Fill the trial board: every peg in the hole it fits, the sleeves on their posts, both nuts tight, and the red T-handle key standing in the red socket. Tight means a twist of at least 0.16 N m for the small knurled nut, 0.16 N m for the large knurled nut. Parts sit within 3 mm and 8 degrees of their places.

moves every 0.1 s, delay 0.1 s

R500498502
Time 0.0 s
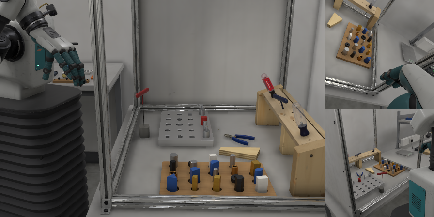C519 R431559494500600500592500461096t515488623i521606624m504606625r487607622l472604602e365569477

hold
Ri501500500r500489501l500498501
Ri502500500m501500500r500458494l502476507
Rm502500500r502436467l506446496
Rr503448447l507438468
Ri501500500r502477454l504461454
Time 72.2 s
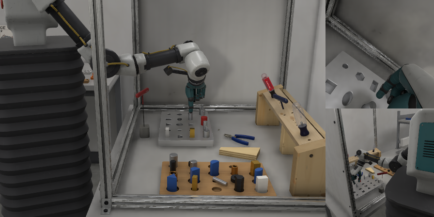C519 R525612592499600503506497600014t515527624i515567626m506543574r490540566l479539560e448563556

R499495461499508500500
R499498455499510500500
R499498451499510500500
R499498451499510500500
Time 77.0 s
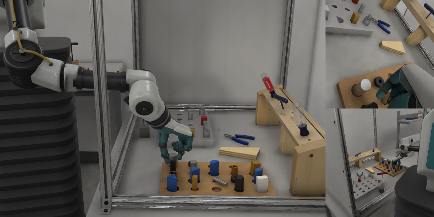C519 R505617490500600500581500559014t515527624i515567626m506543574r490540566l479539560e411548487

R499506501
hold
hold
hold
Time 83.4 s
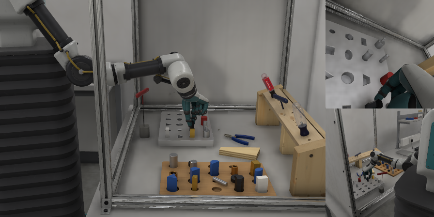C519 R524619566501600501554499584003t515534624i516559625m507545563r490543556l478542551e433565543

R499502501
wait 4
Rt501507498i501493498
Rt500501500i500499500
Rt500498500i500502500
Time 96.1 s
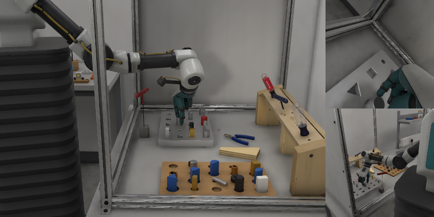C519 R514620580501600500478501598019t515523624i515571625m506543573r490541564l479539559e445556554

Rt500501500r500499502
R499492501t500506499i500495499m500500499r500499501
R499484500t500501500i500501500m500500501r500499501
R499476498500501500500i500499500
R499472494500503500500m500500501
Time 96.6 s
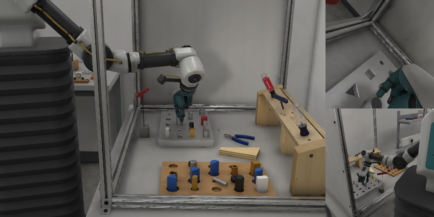C519 R514616580501600500478501598016t515526624i515570625m506543574r490540566l479539559e444557554

R500479485500507500500
R500489475500510500500
R501495466500514500500
R502498462500516500500
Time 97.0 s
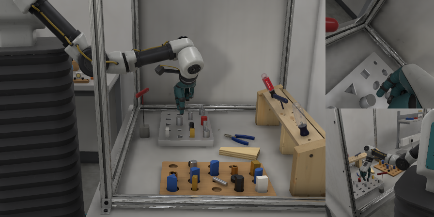C519 R514609572501600499489501599017t515524624i515570625m506543574r490540566l479539559e440560545

R502499460500517500500
R502499459500517500500
R501498459501517500500
R501498459501517500500
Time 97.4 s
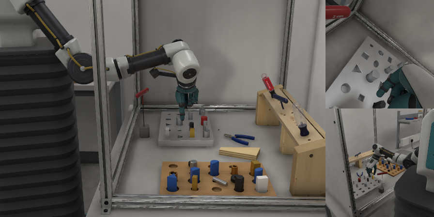C519 R515609555501600499514501599017t515524624i515570625m506543574r490540566l479539559e435562530

R502498459500517500500
R502498459500517500500
R501498459500517500500
R501498459500517500500
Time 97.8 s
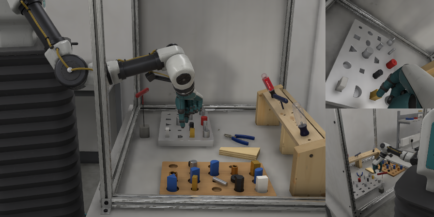C519 R516609537500600500538500592017t515524624i515570625m506543574r490540566l479539559e429561516

R502498460500517500500
R502498459500518500500
R501498458500518500500
R501499459500517499500
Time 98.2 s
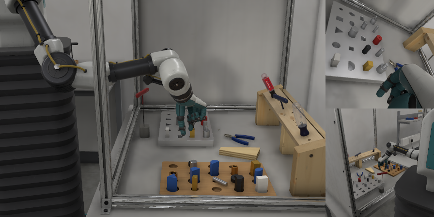C519 R517609520500600500561500580017t515524624i515570625m506543574r490540566l479539559e425557504

R502499459499517499500
R502498460499517500500
R502498460500517500500
R502499461500516500500
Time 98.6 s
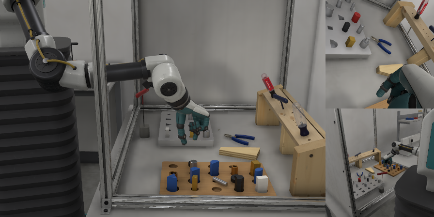C519 R518609502500600500578500562017t515524624i515570625m506543574r490540566l479539559e421552496

R501501466500514500500
R501504475499510500500
R500508487499506500500
R500510497
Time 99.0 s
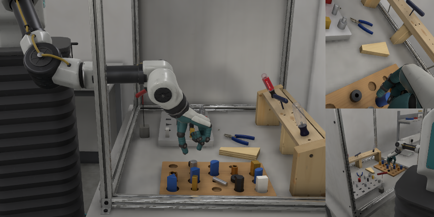C519 R519611489500600500588500547017t515524624i515570625m506543574r490540566l479539559e421550494

R499507501
hold
hold
R500501501
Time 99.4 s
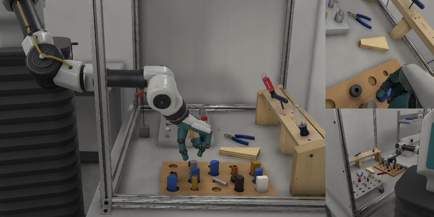C519 R519613488500600500589500546017t515524624i515570625m506543574r490540566l479539559e422551495

R501505501
R501506501500499499500
R501506501
R500505500
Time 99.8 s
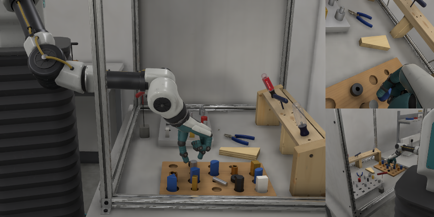C519 R519616488500600500588500547017t515524624i515570625m506543574r490540566l479539559e423552497

R499505501
R499505501
R499505501
hold
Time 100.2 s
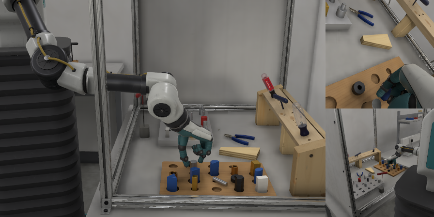C519 R519619488501600500588500547017t515524624i515570625m506543574r490540566l479539559e424552498

hold
R499498501
hold
Rt500506500i500496500
hold
Ri500496500
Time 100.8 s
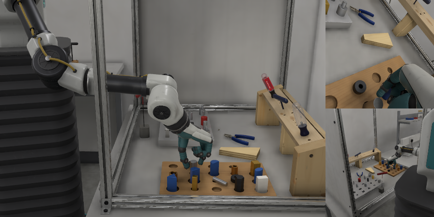C519 R519620488501600500588500547014t515526625i515568625m506543574r490540566l479539559e425553498

Rt500505500i500496500
Rt500504500i500496500
Rt500505500i500496500
Rt500501500i500499500
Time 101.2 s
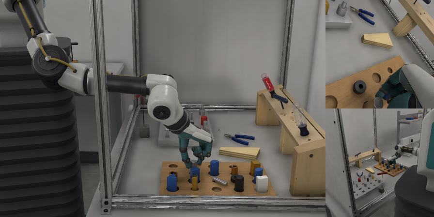C519 R519620488501600500588500547007t515531625i515564625m506543574r490540566l479539559e424553498

Rt501506498i501494498m500500499
Rt501512496i501489496m500500497r500500497l501500498
Rt502516494i502485495
Rm500500497r500500497l501500497
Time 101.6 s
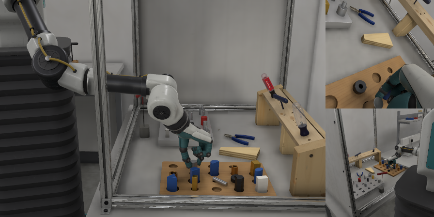C519 R519620488500600500588500547005t515533624i515562625m506543573r490540564l479539559e424553498

Rm500500497r500500497l501500497
Rm500500497
Rm500500497r500500497l500500498
Rm500500497r500501497l500500498
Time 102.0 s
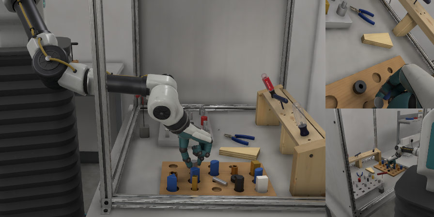C519 R519620488501600500588500547005t515533624i515563625m506544569r490540561l480539555e424553498

R499497501
R499491501t501514496m500500497r500501497l500501498
R499483501
R499473501m500500497r500501498
